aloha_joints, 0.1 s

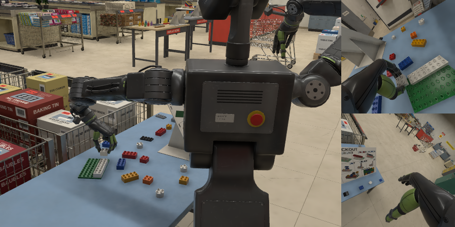R joints -18 137 37 105 110 -59 44, 480 -248 495, 0 0 -100, 100 0 0, 96, tips 15 -12 123, 21 106 124, 4 106 125, -13 107 122, -28 104 102. L joints 67 60 -101 46 140 -77 -122, 424 475 60, 0 0 -100, 2 100 0, 26, tips 15 -26 124, 24 -66 125, 7 -67 125, -10 -42 56, -22 -42 51. Torso joints 467. Base. Camera -939 169 748, 94 1 -35, 2 -100 2
[1.178, 1.049, -1.757, 0.798, 2.440, -1.347, -2.125, 0.27, 0.015, -0.026, 0.124, 0.024, -0.066, 0.125, 0.007, -0.067, 0.125, -0.010, -0.042, 0.056, -0.022, -0.042, 0.051, -0.320, 2.383, 0.649, 1.827, 1.919, -1.035, 0.770, 1.00, 0.015, -0.012, 0.123, 0.021, 0.106, 0.124, 0.004, 0.106, 0.125, -0.013, 0.107, 0.122, -0.028, 0.104, 0.102, 0.467, 0.000, 0.000, 0.000]

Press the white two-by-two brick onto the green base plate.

[1.149, 1.037, -1.748, 0.787, 2.446, -1.321, -2.133, 0.11, 0.019, -0.055, 0.114, 0.022, -0.050, 0.120, 0.006, -0.052, 0.119, -0.011, -0.042, 0.057, -0.022, -0.042, 0.050, -0.322, 2.384, 0.649, 1.826, 1.919, -1.035, 0.769, 1.00, 0.015, -0.012, 0.123, 0.021, 0.106, 0.124, 0.004, 0.106, 0.125, -0.013, 0.107, 0.122, -0.028, 0.104, 0.102, 0.467, 0.000, 0.000, 0.000]
